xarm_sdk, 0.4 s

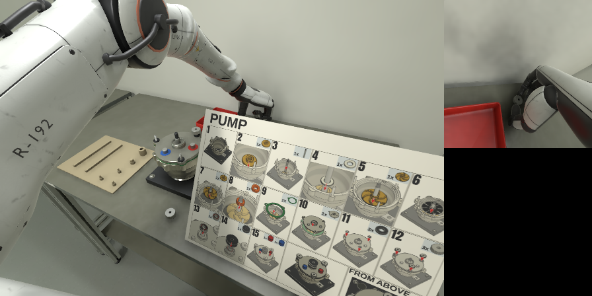R 860 -197 860, 3 -5 -100, 53 -85 6, 15, tips 24 41 155, 25 92 157, 9 62 105, -14 57 94, -31 55 85. Camera 136 -216 1321, 76 17 -63, 18 -98 -5
arm.set_servo_cartesian([860.1, -197.3, 859.6, 176.8, 0.1, 32.0])
arm.set_gripper_position(92)
arm.move_thumb(24.5, 40.9, 155.0)
arm.move_index(24.7, 92.4, 156.8)
arm.move_middle(9.1, 61.7, 105.2)
arm.move_ring(-13.7, 56.9, 93.8)
arm.move_little(-30.6, 55.4, 84.5)

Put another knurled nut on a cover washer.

arm.set_servo_cartesian([860.1, -197.3, 859.7, 176.8, 0.1, 32.0])
arm.set_gripper_position(51)
arm.move_thumb(24.5, 44.5, 155.1)
arm.move_index(25.3, 84.4, 156.9)
arm.move_middle(9.1, 61.6, 104.5)
arm.move_ring(-13.7, 57.0, 93.9)
arm.move_little(-30.3, 55.3, 84.5)
